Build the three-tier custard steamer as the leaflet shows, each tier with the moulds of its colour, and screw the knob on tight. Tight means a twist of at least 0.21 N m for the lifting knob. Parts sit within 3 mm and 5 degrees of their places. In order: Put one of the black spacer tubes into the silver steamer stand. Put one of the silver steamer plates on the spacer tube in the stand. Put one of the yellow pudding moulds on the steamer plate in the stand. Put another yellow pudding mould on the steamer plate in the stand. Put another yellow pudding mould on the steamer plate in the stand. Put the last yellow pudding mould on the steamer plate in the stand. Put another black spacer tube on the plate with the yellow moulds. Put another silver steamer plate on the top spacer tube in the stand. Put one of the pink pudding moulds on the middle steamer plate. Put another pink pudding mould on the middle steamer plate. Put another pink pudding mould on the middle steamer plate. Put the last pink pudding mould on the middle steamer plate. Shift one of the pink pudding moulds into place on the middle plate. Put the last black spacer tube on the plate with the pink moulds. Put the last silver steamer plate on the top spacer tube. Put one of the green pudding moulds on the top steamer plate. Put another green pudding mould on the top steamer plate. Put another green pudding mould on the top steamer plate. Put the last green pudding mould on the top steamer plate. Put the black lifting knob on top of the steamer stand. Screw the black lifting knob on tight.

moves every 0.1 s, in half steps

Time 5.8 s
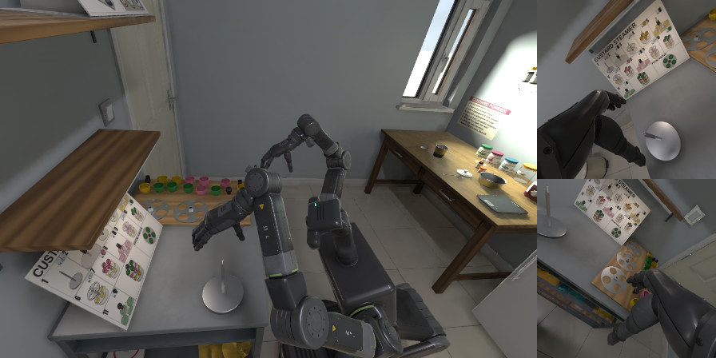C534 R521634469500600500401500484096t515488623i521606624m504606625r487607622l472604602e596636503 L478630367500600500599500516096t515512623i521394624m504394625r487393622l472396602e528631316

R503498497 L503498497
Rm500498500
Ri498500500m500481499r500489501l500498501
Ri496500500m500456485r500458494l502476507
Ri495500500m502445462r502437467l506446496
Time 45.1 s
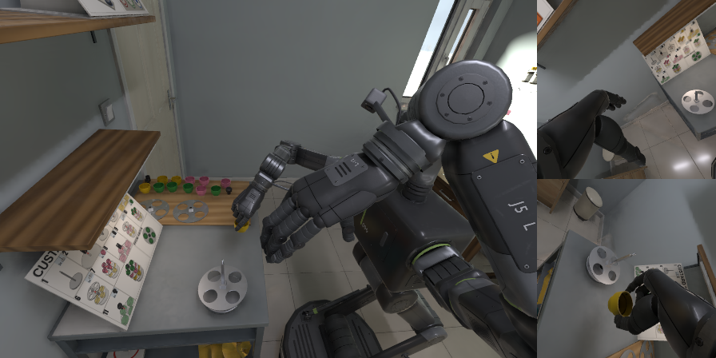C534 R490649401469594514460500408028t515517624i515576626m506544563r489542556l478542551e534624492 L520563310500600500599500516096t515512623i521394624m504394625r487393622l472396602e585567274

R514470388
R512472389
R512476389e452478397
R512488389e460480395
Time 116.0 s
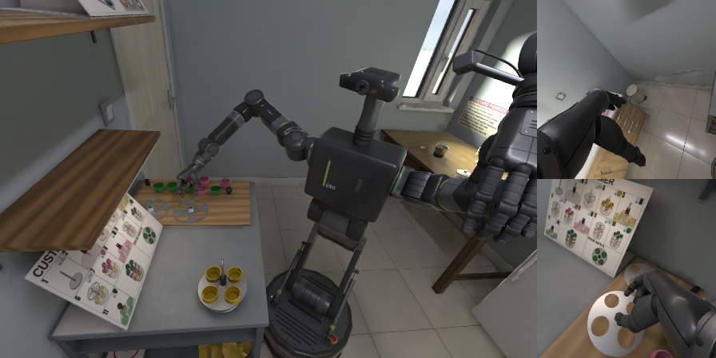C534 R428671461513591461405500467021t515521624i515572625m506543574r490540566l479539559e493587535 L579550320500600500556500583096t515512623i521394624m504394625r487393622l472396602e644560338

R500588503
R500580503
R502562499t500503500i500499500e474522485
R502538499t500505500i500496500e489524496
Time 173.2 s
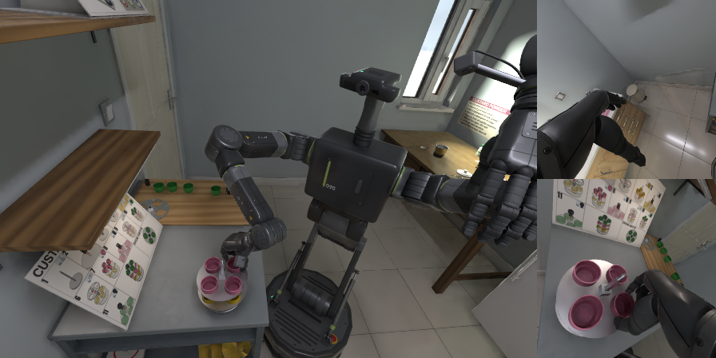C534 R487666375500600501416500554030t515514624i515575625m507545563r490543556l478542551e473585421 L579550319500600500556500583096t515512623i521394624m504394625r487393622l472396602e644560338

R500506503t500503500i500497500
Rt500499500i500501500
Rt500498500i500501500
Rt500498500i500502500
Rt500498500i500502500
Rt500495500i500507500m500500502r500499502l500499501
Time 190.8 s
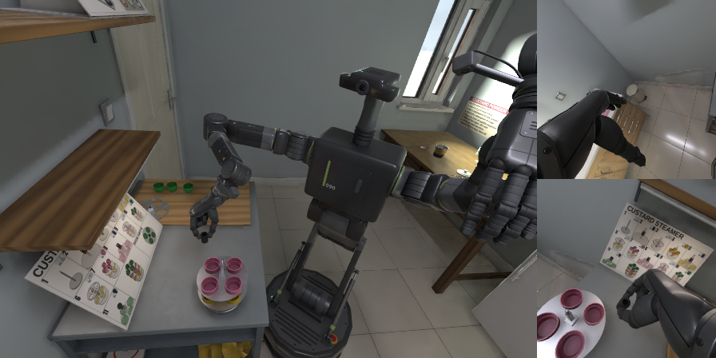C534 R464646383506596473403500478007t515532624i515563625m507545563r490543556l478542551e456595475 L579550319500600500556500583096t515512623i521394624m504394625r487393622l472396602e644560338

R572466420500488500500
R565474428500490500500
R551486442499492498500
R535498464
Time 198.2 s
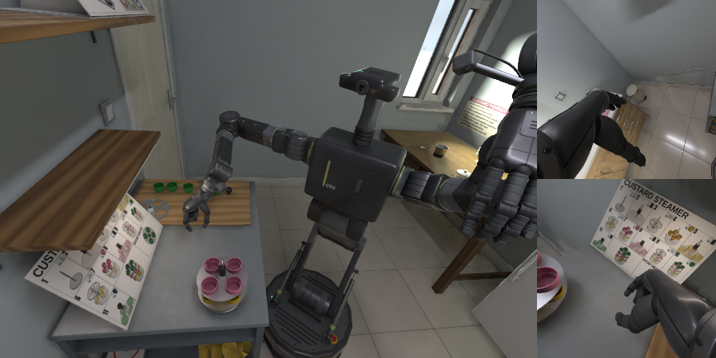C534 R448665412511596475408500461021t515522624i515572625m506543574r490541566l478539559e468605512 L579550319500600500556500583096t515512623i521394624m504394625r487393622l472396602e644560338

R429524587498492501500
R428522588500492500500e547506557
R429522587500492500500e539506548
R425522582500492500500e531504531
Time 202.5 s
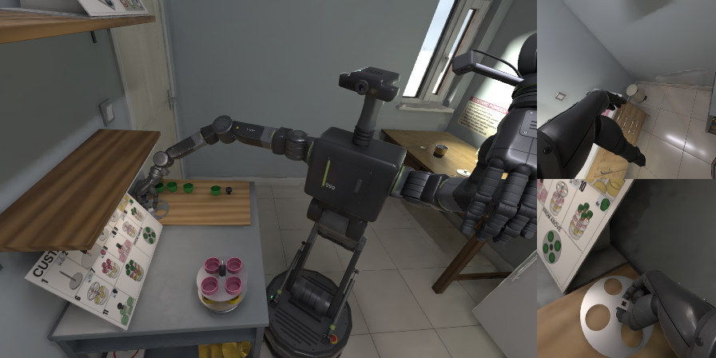C534 R384688457515596477416500446010t515527624i516560626m506543574r490541566l478539560e463608502 L579550319500600500556500583096t515512623i521394624m504394625r487393622l472396602e644560338

Rt501508499i501495498m500500498r500500498l501500499
Rt501512497i502491496m500500497r500500497l501500497
hold
Rt500511497i501490497m500500497r500500497l501500497
Rm500500497r500500497l501500498
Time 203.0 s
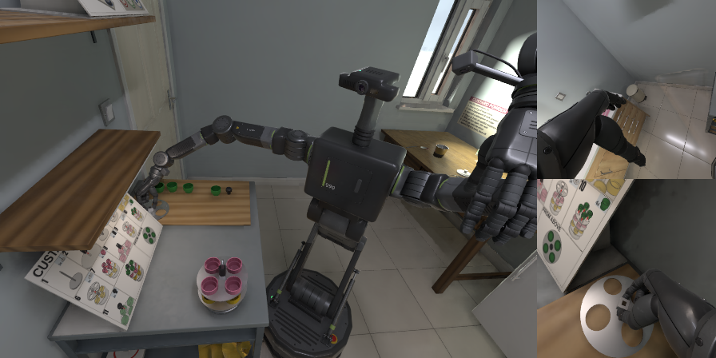C534 R384688457515596477416500446007t515530624i516560625m506544571r490540563l479539557e463608502 L579550319500600500556500583096t515512623i521394624m504394625r487393622l472396602e644560338

Rm500500497l501500498
Rm500500497r500500497l500500498
hold
R503494500t502510498m500500497r500500497l500500498
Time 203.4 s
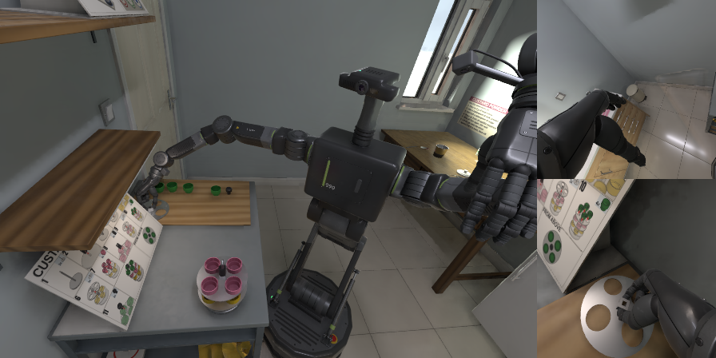C534 R384688457515596477416500446007t515530624i516560625m506544568r490540559l479539554e463608502 L579550319500600500556500583096t515512623i521394624m504394625r487393622l472396602e644560338

R511488507
R523476512500498500500m500500497r500501498l500501498
R545458517498494501500
R565442516497488500500t501511497m500501498
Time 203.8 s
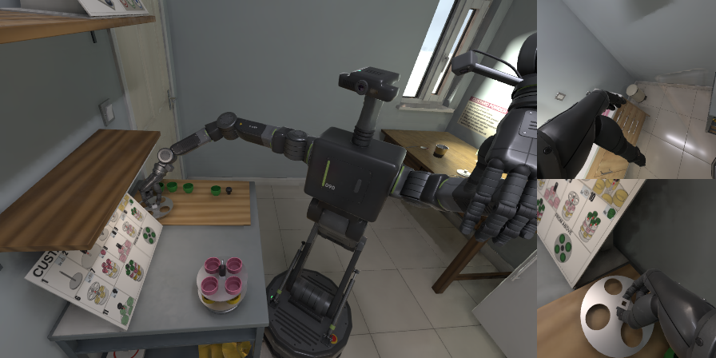C534 R390683460515596477417500444007t515530624i516560625m506544564r491541557l479540552e466606509 L578550319500600500556500583096t515512623i521394624m504394625r487393622l472396602e644560338

R581432501499484498500m500501498r499501499l500501499
R588428481500482500500
R590430465500480500500
R589432457500476500500r500501499l500501500
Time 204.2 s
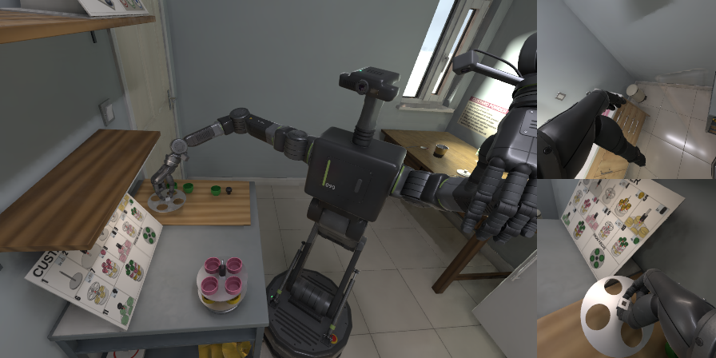C534 R407669457517596479425499434007t515530624i516560625m506545563r490542556l478541551e477605524 L579550320500600500556500583096t515512623i521394624m504394625r487393622l472396602e644560338

R588438446500474497500
R584446436500474497500
R578456422500474497500
R574462413499472498500
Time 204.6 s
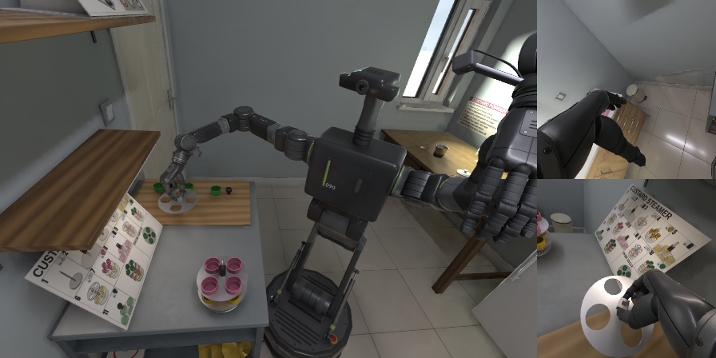C534 R423659444521596483438500422007t515530624i516560625m506545563r490542556l478542551e481603527 L579550320500600500556500583096t515512623i521394624m504394625r487393622l472396602e644560338

R570468406499472498500
R567470406499472498500
R566472404500472500500
R565472402500470500500
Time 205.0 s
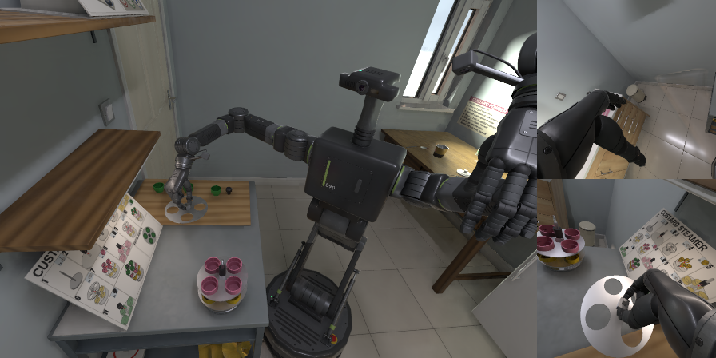C534 R437654425524596487454500411007t515530624i516560625m506545563r490542556l478542551e475603521 L579550319500600500556500583096t515512623i521394624m504394625r487393622l472396602e644560338

R566472401500472500500
R568472403499472498500
R566470404499472498500
R564470405500472500500
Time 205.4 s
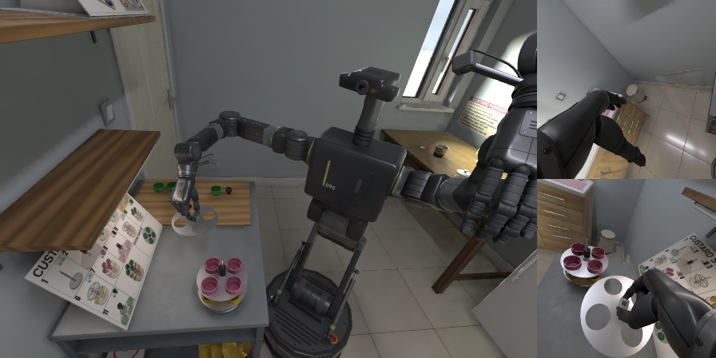C534 R450649406527596492473500404007t515530624i516560625m506545563r490542556l478542551e466603509 L579550319500600500556500583096t515512623i521394624m504394625r487393622l472396602e644560338

R564470405500474500500
R566472407500476500500
R567472406499476498500
R568472403499478498500e472490409
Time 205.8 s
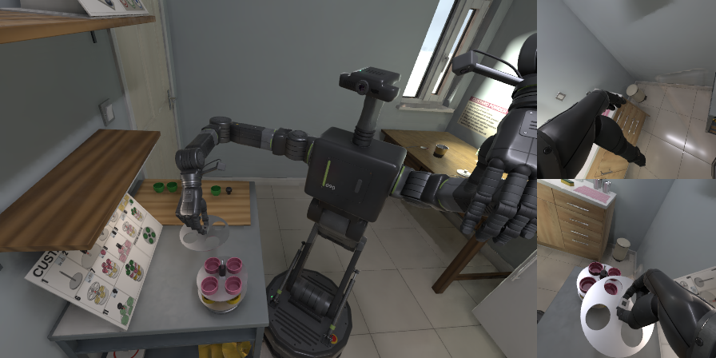C534 R463644387528596497490500400007t515530624i516560625m506545563r490542556l478542551e459604492 L579550319500600500556500583096t515512623i521394624m504394625r487393622l472396602e644560338

R568472403500480500500
R566476407498482501500
R560492419498484501500
R552510437498488501500
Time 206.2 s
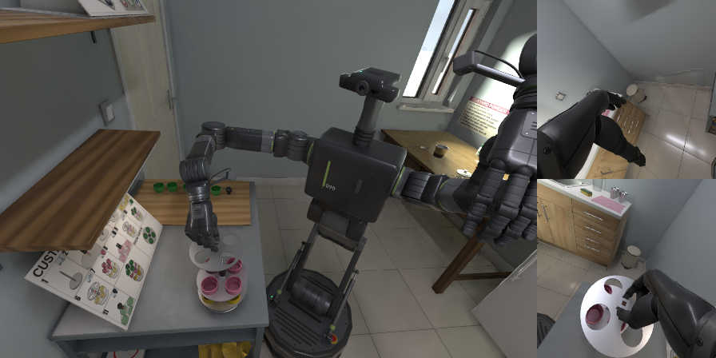C534 R475641369528596501502500400007t515530624i516560625m506545563r490542556l478542551e456602473 L579550319500600500556500583096t515512623i521394624m504394625r487393622l472396602e644560338

R535516461
R520512481
R508506494
hold
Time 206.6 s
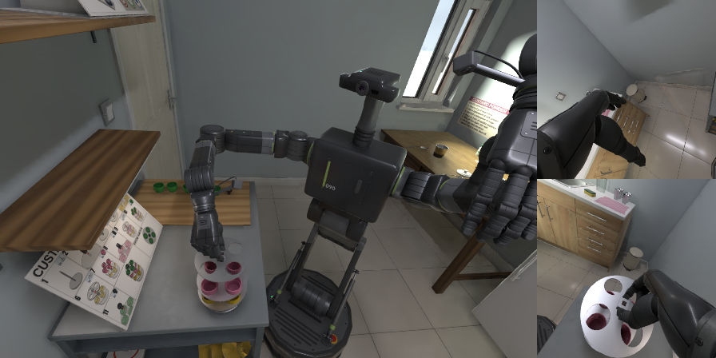C534 R479644365528596501504500400007t515530624i516560625m506545563r490542556l478542551e455603466 L579550319500600500556500583096t515512623i521394624m504394625r487393622l472396602e644560338

hold
hold
R501496502
hold
R501496504
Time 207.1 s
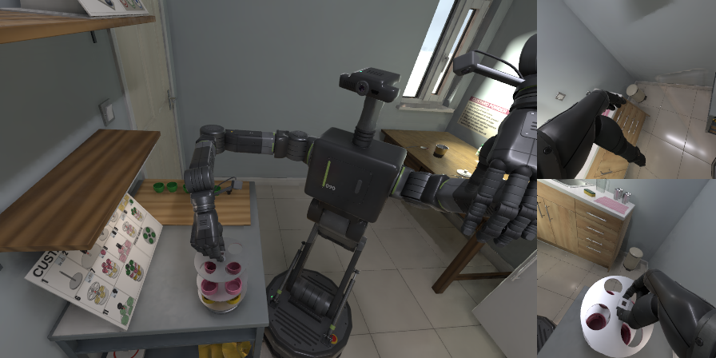C534 R479644365528596501504500400007t515530624i516560625m506545563r490542556l478542551e455603466 L579550319500600500556500583096t515512623i521394624m504394625r487393622l472396602e644560338

hold
R501496504
hold
hold
hold
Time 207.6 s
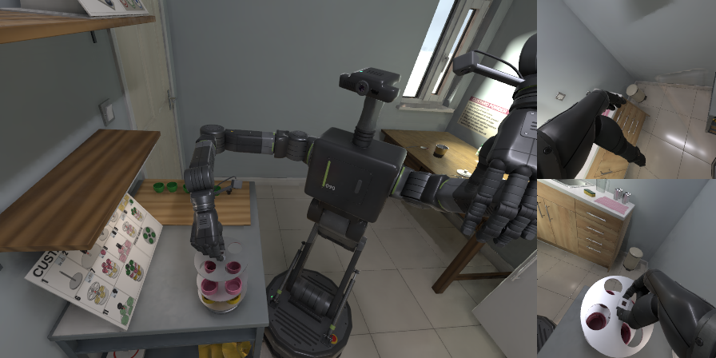C534 R478644366528596500504499400007t515530624i516560625m506545563r490542556l478542551e455603467 L579550319500600500556500583096t515512623i521394624m504394625r487393622l472396602e644560338

Rt500511497r500501500
hold
hold
hold
hold
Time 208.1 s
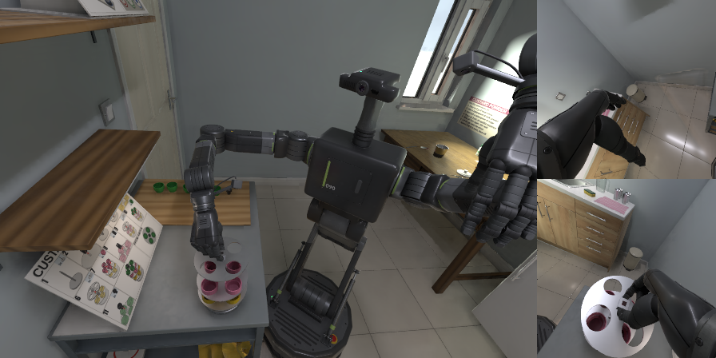C534 R478644366528596501504499400007t515530624i516560625m506545563r490543556l478542551e455603467 L579550319500600500556500583096t515512623i521394624m504394625r487393622l472396602e644560338

hold
R503500500
R504502499
R503506500
R501508502
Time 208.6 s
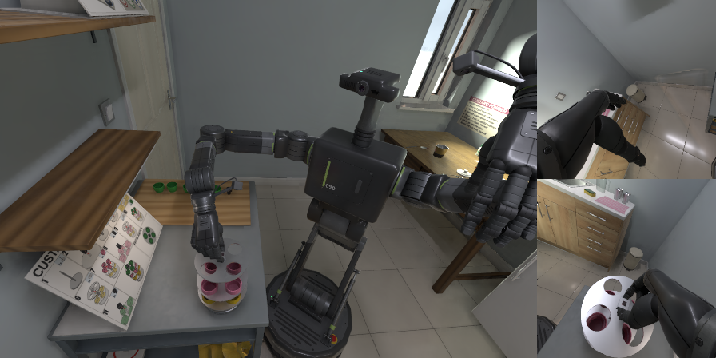C534 R479645365528596501504500400007t514530624i516560625m506545563r490543556l478542551e455603467 L579550319500600500556500583096t515512623i521394624m504394625r487393622l472396602e644560338

R501510502
R501510502
R501510502
R503510503
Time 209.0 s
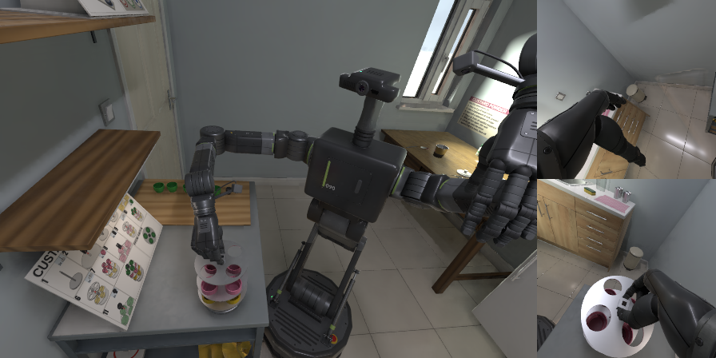C534 R479647365528596500504499400007t514530624i516560625m506545563r490543556l478542551e455604467 L579550319500600500556500583096t515512623i521394624m504394625r487393622l472396602e644560338

R503510503
R501510502
R501508502
R503508500
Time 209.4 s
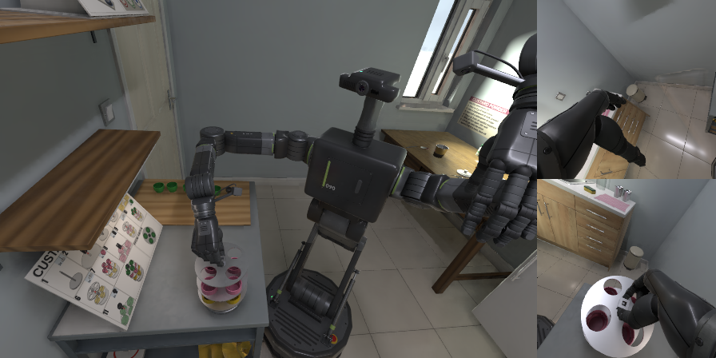C534 R479650365528596501504499400007t514530624i516560625m506545563r490543556l478542551e455605467 L579550319500600500556500583096t515512623i521394624m504394625r487393622l472396602e644560338

R503510500
R503510500500498500500
R501510502500494500500
R501508502500492500500
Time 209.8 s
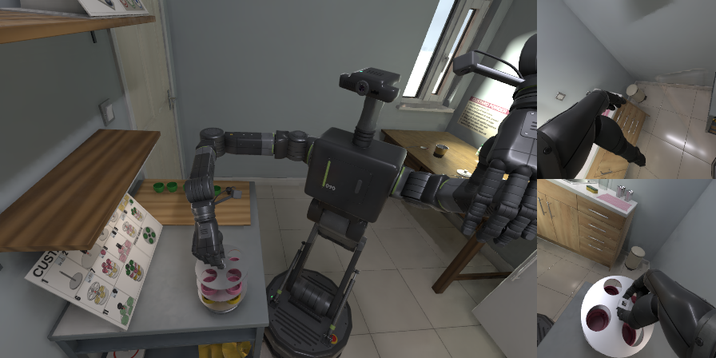C534 R479653365528596501506499400007t514530624i516560625m506545563r490543556l478542551e456607466 L579550319500600500556500583096t515512623i521394624m504394625r487393622l472396602e644560338

R501508502500492500500
R501510502500494500500t501509497i501493498
R501506502500496500500t500503499i500497499
Rt500499500i500501500
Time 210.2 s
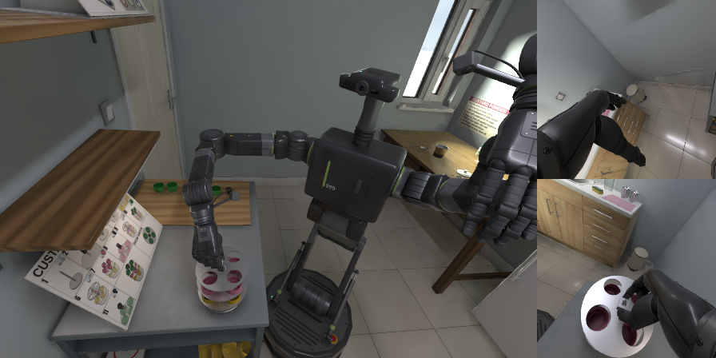C534 R479654365528596502510500401008t514530624i515561625m506545563r490543556l478542551e456608466 L579550319500600500556500583096t515512623i521394624m504394625r487393622l472396602e644560338

R501498502t500499500
Rt500498500i500501500
Rt500498500i500502500
Rt500495500i500506500m500500501r500499501l500500501
Rt501494500i500509500m500499505r500498503l501498503
Rm500499504r500497504l501497504
